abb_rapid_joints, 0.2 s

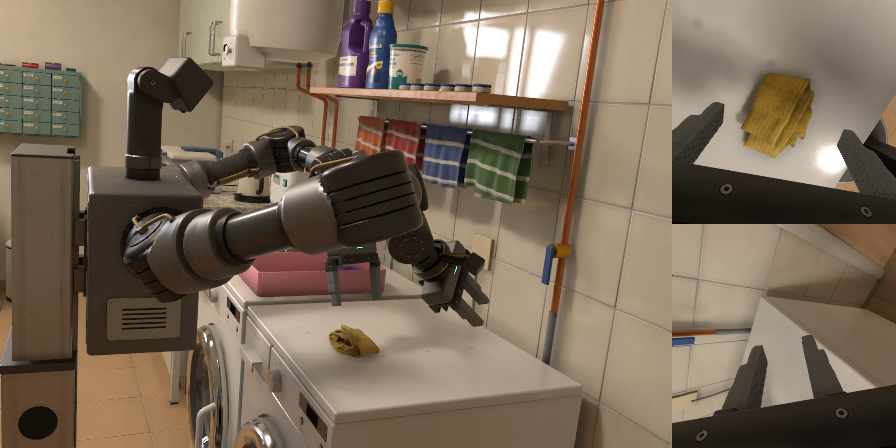R joints 131 55 -119 126 -58 -23 31, 583 -324 1048, 76 8 -64, -50 -56 -66, 35. L joints 111 16 -98 104 -65 14 -65, 506 19 964, 8 -29 -95, -93 -36 3, 110. Torso joints 638. Base. Camera -50 -1242 1375, 36 92 -18, 93 -35 8
T_ROB_R: MoveAbsJ [130.9,54.8,-118.6,126.3,-58.2,-22.8,31.1], vmax, fine, tool0;
T_ROB_R: g_MoveTo 35.0;
T_ROB_L: MoveAbsJ [111.0,15.5,-98.5,104.5,-64.6,13.5,-65.1], vmax, fine, tool0;
T_ROB_L: g_MoveTo 110.0;
Set_torso [637.9];
Set_base [0.0,0.0,0.0];

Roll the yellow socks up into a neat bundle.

T_ROB_R: MoveAbsJ [130.9,54.8,-118.6,126.3,-58.1,-22.8,31.0], vmax, fine, tool0;
T_ROB_L: MoveAbsJ [110.5,14.8,-99.7,101.2,-64.8,17.1,-70.8], vmax, fine, tool0;
T_ROB_L: g_MoveTo 93.0;
